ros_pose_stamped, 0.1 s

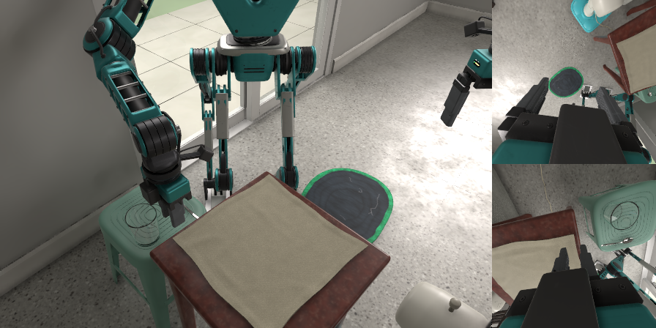R 554 -202 578, 0 0 -100, -77 -64 0, 25. L 506 384 775, 0 0 -100, 0 -100 0, 94. Camera 1019 -74 1146, -73 4 -68, 5 100 0
right_pose: {position: {x: 0.5541, y: -0.2016, z: 0.5777}, orientation: {x: -0.906, y: 0.424, z: 0.001, w: 0.001}}
right_gripper: {position: 0.0247}
left_pose: {position: {x: 0.5064, y: 0.3843, z: 0.7752}, orientation: {x: -1.000, y: -0.001, z: 0.000, w: 0.000}}
left_gripper: {position: 0.0940}

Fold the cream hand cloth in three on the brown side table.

right_pose: {position: {x: 0.5541, y: -0.2010, z: 0.5694}, orientation: {x: -0.905, y: 0.426, z: 0.001, w: 0.001}}
